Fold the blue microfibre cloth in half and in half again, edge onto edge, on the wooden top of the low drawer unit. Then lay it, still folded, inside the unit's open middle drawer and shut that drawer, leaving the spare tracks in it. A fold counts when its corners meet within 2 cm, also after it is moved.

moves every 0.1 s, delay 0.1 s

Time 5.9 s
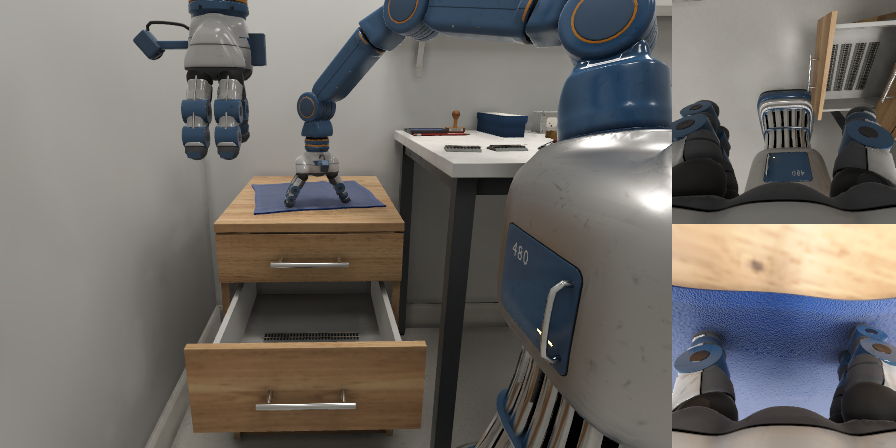C517 R484564511500600500402500479115t500428616i515571617m484571617e533463472 L466512370500600500497500600115t500572616i515429617m485429617e532428342

R499501467500506499500
R498501467500506499500
R498501466500506500500i501500500
R499501467500505500500m501499500
R499501469499505500500
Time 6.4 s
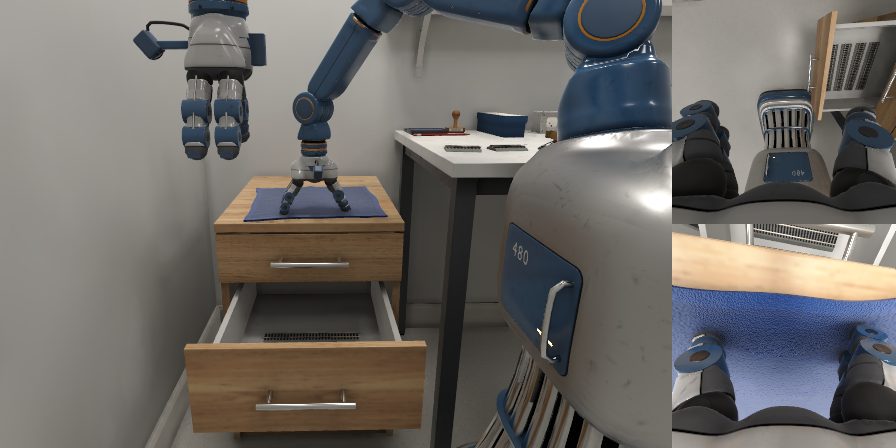C517 R483564491499600500400500491115t500428616i515571617m484571617e530454463 L466512370500600500497500600115t500572616i515429617m485429617e532428342

R499501476499504499500
R500501483500503499500
R500501491
Ri501499500
R500501500
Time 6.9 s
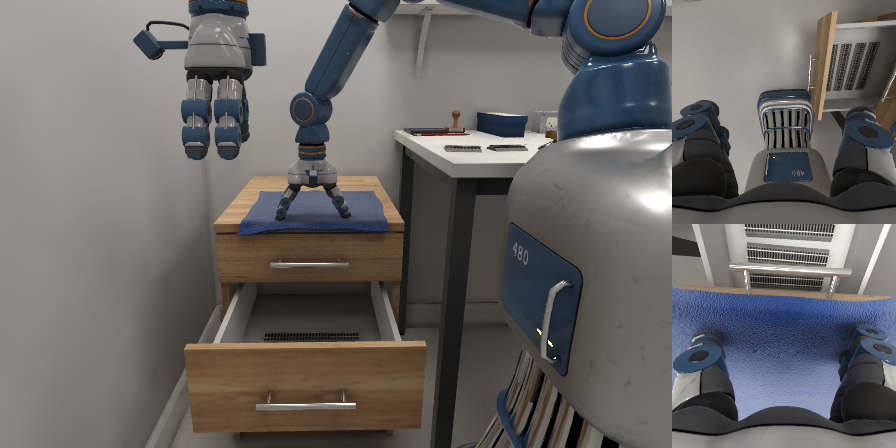C517 R483564479500600500400500497115t500428615i515571617m485571617e527450458 L466512370500600500497500600115t500572616i515429617m485429617e532428342

Rm501500501
Ri501499501
hold
hold
Rt500501500m500499500
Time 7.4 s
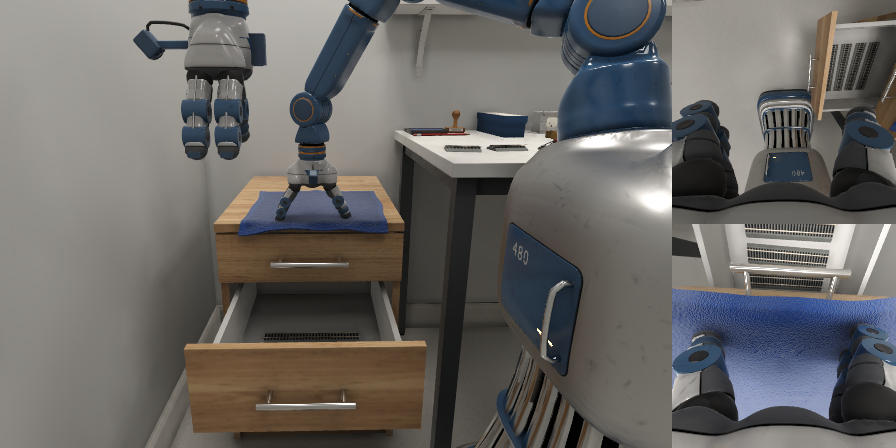C517 R483564479500600500400500497115t500428616i516571617m485571618e527450457 L466512370500600500497500600115t500572616i515429617m485429617e532428342

Ri500499500m500499500
hold
hold
R500494500t500503501i500495500m500495500
R500487500t500511501i500490500m500489500
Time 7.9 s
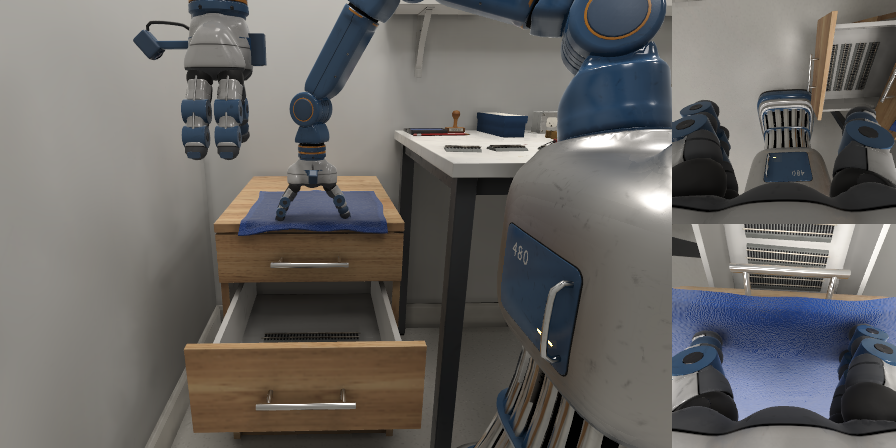C517 R483564479500600500400500497115t500429615i515570617m485571617e527450458 L466512370500600500497500600115t500572616i515429617m485429617e532428342

R497481500501497499500t500513501i500488500m500489500
R493479499503494497500t500511499i500489499m500490499
R488484495505491495500t500509499i500489499m500490499
R485491493506488493500t500510500i500489500m500489500
R483496492508486493500t500511500i500488500m500488500
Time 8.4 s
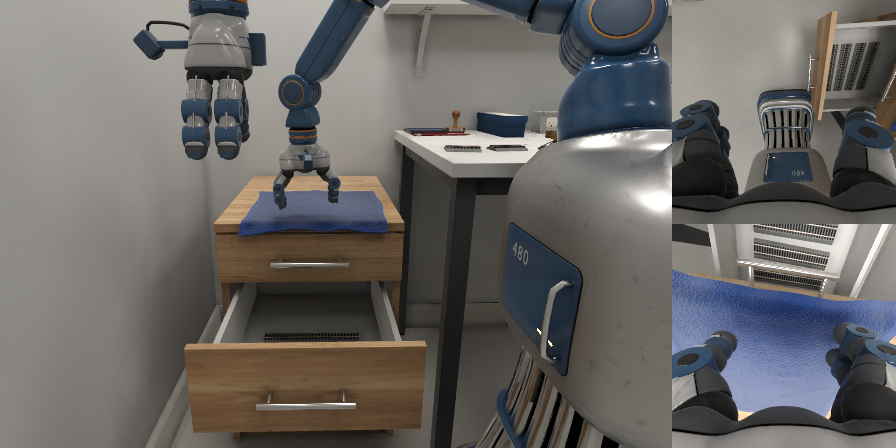C517 R479555477505600506401506487088t500444616i515553617m485554617e527445453 L466512370500600500497500600115t500572616i515429617m485429617e532428342

R483498492508486493500t500511500i500488500m500488500
R483498491508485492500t500511500i500489500m500488500
R482499491508485492500t500507500i500495500m500495500
R482499491508485492500t500505500i500495500m500495500
R483499492508485492500t500504499
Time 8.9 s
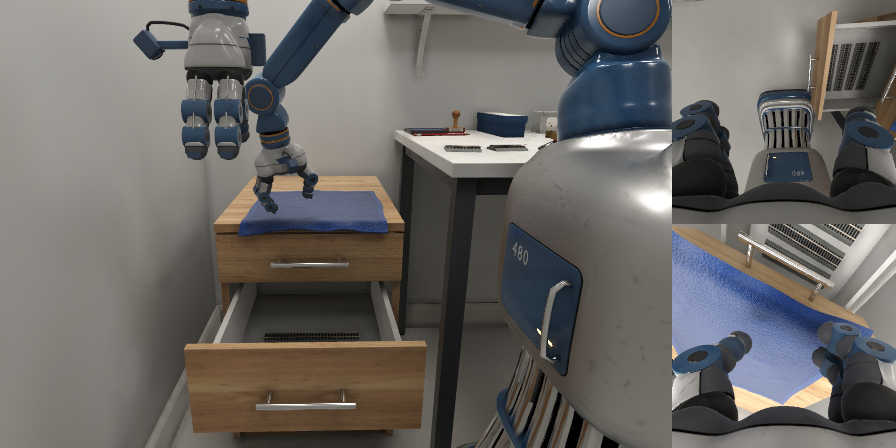C517 R469554472516596524411524462060t500458616i515540617m485541618e519452442 L466512370500600500497500600115t500572616i515429617m485429617e532427342

R483499492508485492500t500511497i500490498m500490498
R483499491508486492500t500502500i500498500m500498500
R482498491508486493500i500501500
R482498491508485493500
R483499491508485492500 L501499500
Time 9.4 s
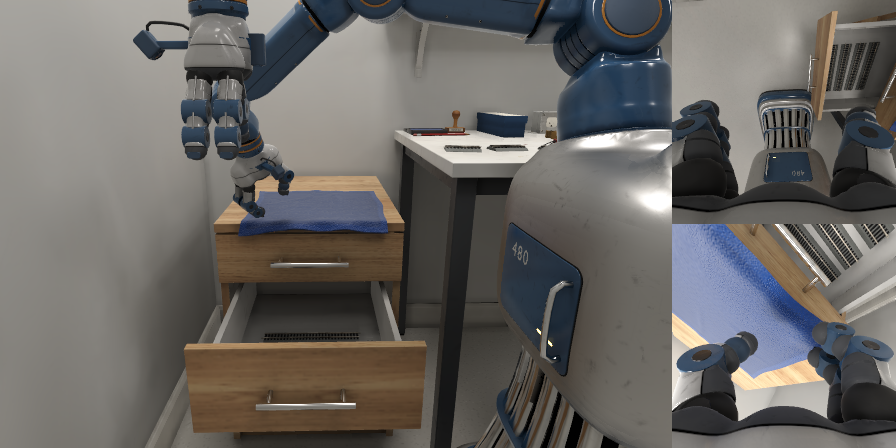C517 R459553468520588543429543444051t500462616i515536617m485536617e513463431 L466512370500600500497500600115t500572616i515429617m485429617e532427342

R483499492508485492500t500499500
R483500492508485493500
R485501492508485493500
R489506494508485492500
R492511497508485492500
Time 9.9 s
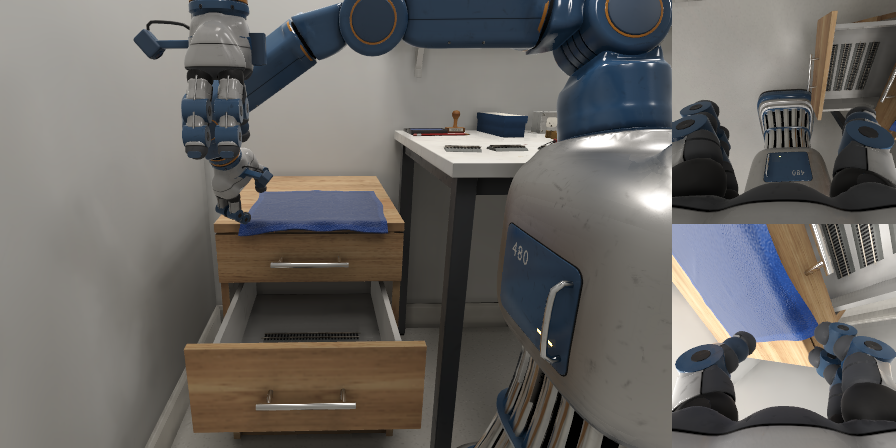C517 R450554463517577561455561435054t500461616i515537617m485537617e510476422 L466512370500600500497500600115t500572616i515429617m485429617e532427342

R496516499508486492500
R499519500508486493500
R501521501508485493500
R501521502508485492500
R500520502507486493500
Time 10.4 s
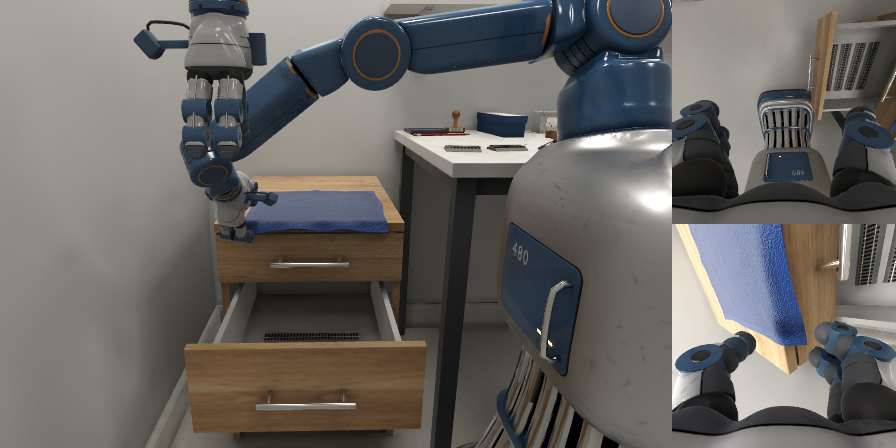C517 R449564463509564576484576437054t500461616i515537617m485537617e510487416 L466512370500600500497500600115t500572616i515429617m485429617e532427342

R500517504506488494500
R500511509504492496500
R501506513502496498500
R501502515
R501500515500499500500
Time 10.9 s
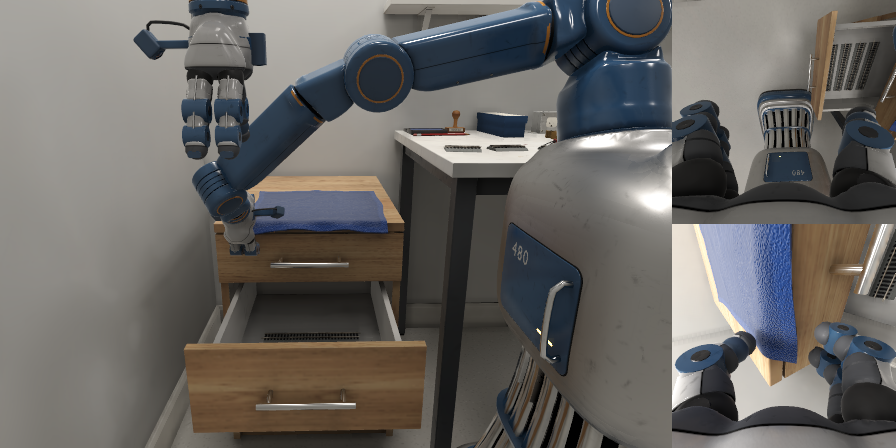C517 R449571467501557582500582443054t500461616i515537617m485537617e511494415 L466512370500600500497500600115t500572616i515429617m485429617e532427342

R500499512
R500499508
R500500504
hold
hold
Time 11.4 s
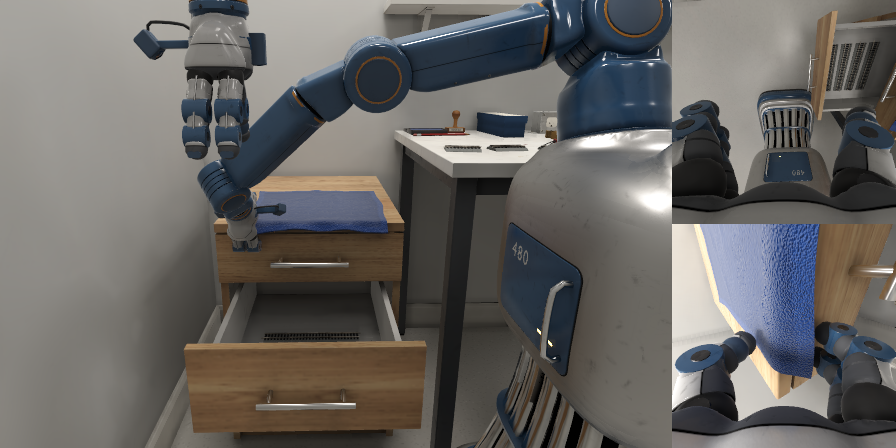C517 R449571472501557582500582443054t500461616i515537617m485537617e511495418 L466512370500600500497500600115t500572616i515429617m485429617e532427342

hold
R500497498t500505500i500496500m500495500
R501495497
R501494497t500505500i500496500m500495500
R500494497t500505500i500496500m500495500
R500495498t500505500i500496500m500495500
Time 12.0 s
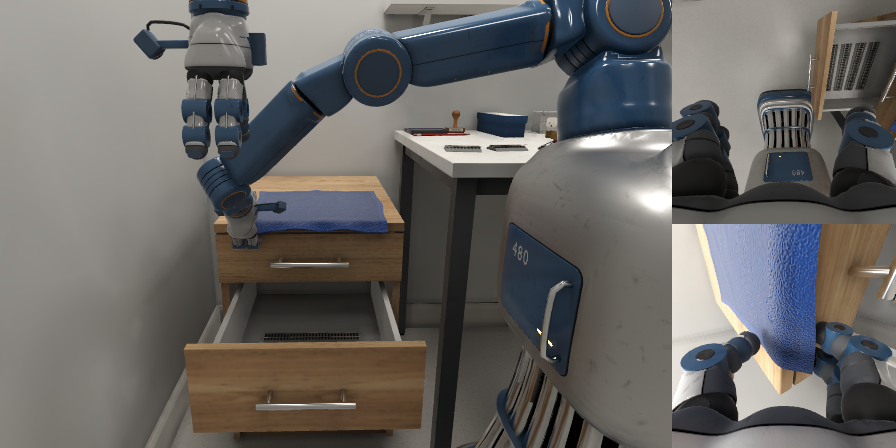C517 R449569471501557582500582443046t500465616i515534617m485533617e510492417 L466512370500600500497500600115t500572616i515429617m485429617e532427342

R501495498t500505500i500496500m500495500
R501496498t500505500i500496500m500495500
R500496498t500505500i500496500m500495500
R500497498t500505500i500496500m500495500
R500497498t500505500i500496500m500494500
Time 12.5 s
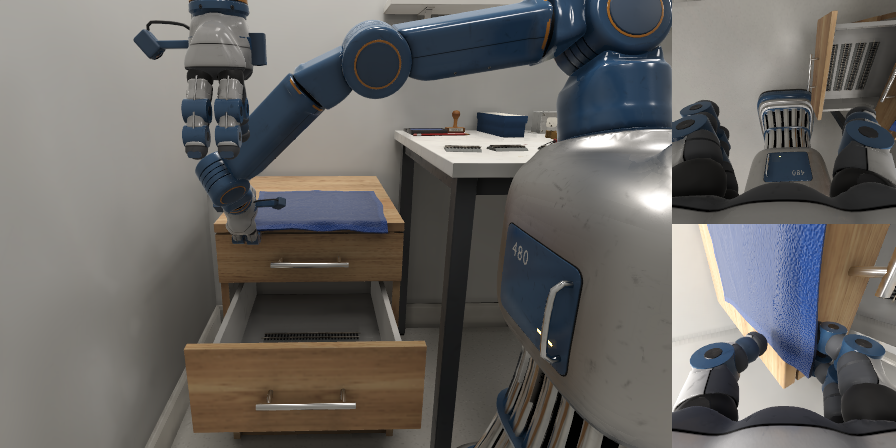C517 R449567470501557582500582443032t500473616i515529617m485526618e510489416 L466512370500600500497500600115t500572616i515429617m485429617e532427342

R500497499t500505500i500496500m500494500
R501497499t500505500i500496501m500494500
R501497499t500505500i500496501m500494500
Rt500506500i500495500m500494500
R500498500t500506500i500494500m500494500
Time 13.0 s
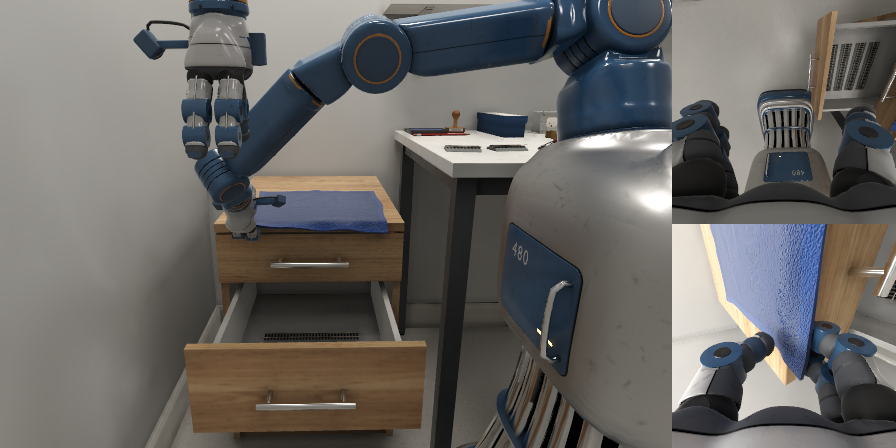C517 R449565469501557582500582443019t500480616i515524618m485519618e510488415 L466512370500600500497500600115t500572616i515429617m485429617e532427342

R500499499t500506500i500494500m500492502
R500499499t500506500i500494500m500492502
Rt500506500i500493500m500491500
R501499500t500506500i500492502
Rt500506499i500492501m500494497
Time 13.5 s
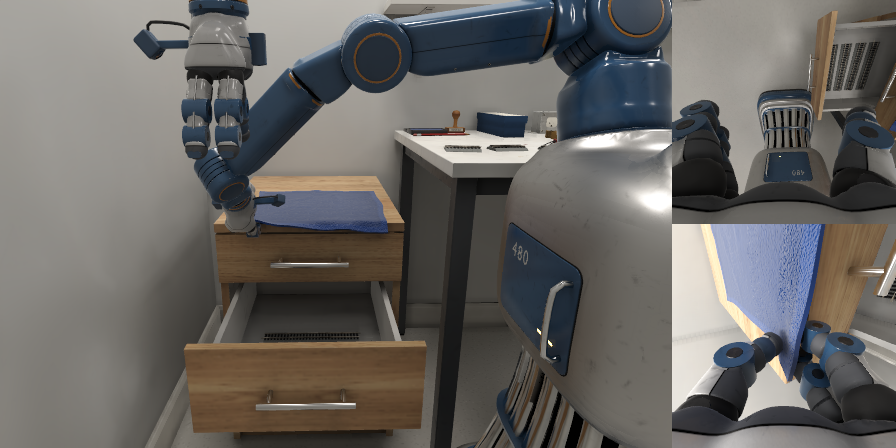C517 R449565469501557582500582443003t500488617i516516619m485511621e510488415 L466512370500600500497500600115t500572616i515429617m485429617e532427342

R500498500t500506500i500491500
Rt500504499m499500500
Rt500501498i500494498
Rt500501498
Rm501500500
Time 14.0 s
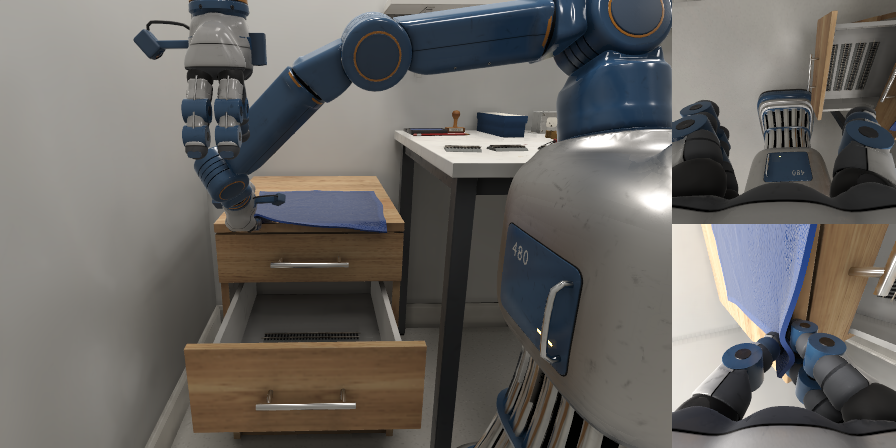C517 R449565469501557582500582443000t500490618i516510620m484509620e510487415 L466512370500600500497500600115t500572616i515429617m485429617e532427342

hold
hold
R501498500500502502500t500506496i500498499m501498499
R503495500500505504500t500510494i500495497m501495497
R505491500500509507500t500512492i499492496m501492496
R506488500500512510500
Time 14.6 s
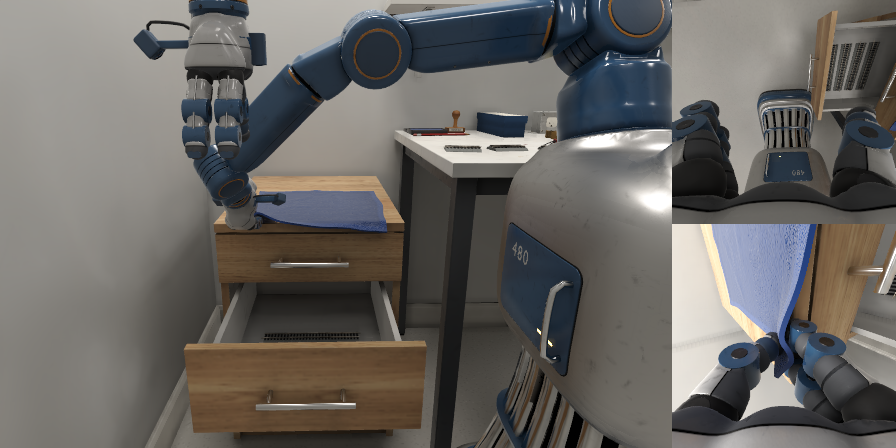C517 R450564469502557582496582443000t500490617i516509620m484508619e510486415 L466512370500600500497500600115t500572616i515429617m485429617e532427342

R507486500500513511500
R508485500499514511500
R509486500499514512500
R510487500500514512500
R511486500500514512500
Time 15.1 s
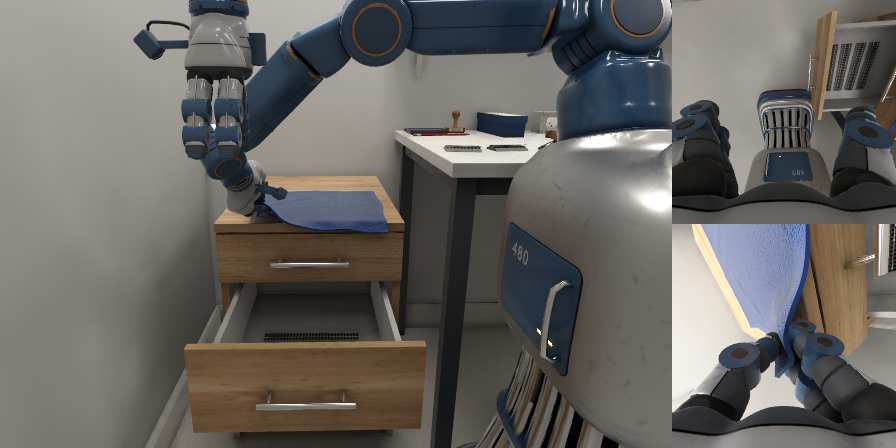C517 R454557469510560580465577447000t500490617i517508620m485507619e510479414 L466512370500600500497500600115t500572616i515429617m485429617e532427342

R512487501499514512500
R513487501499514511500
R514488500500514511500
R515488501500515512500
R516489501499515512500
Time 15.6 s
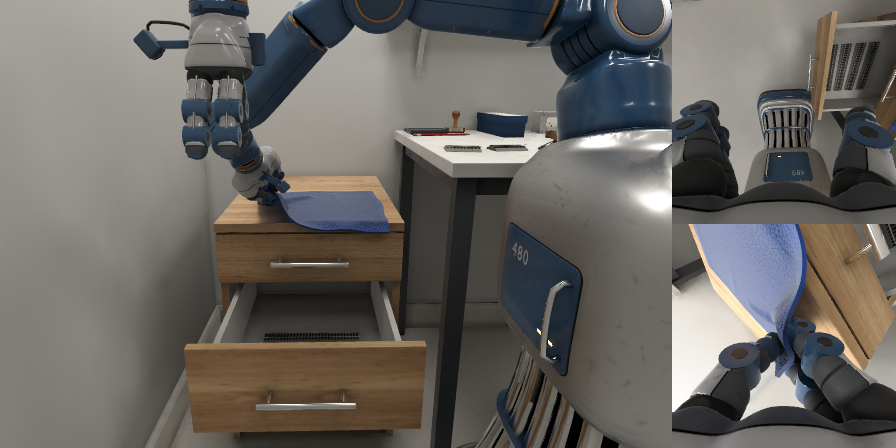C517 R460550469517563576436565460000t500490617i517508620m485508619e510468414 L466512370500600500497500600115t500572616i515429617m485429617e532427342

R516490501499514511500
R517491501500514511500
R518491500500514512500
R518491500500514512500
R519493501499514512500
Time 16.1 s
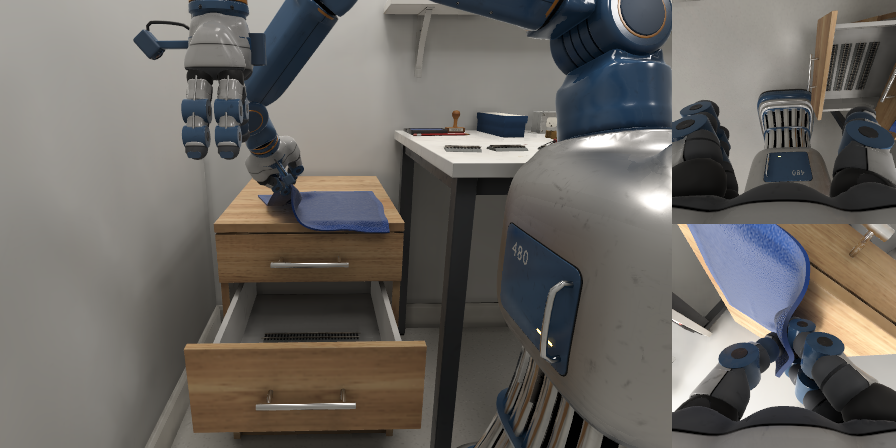C517 R470544470522569569413545482000t500490616i518508619m485508619e513457413 L466512370500600500497500600115t500572616i515429617m485429617e532427342

R519495501499514511500
R519495501500515511500
R519495501500514512500
R520497501499514512500
R520498501499514511500
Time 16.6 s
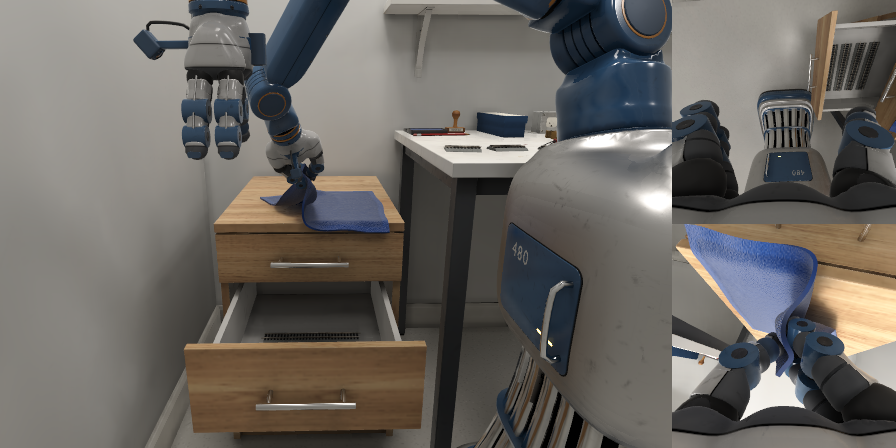C517 R481542471523575562403524507000t500491616i518507619m485508620e517447413 L466512370500600500497500600115t500572616i515429617m485429617e532427342

R519499501500514511500
R520500501500514512500
R520501501499514512500
R519501501499514512500
R519502501500515512500
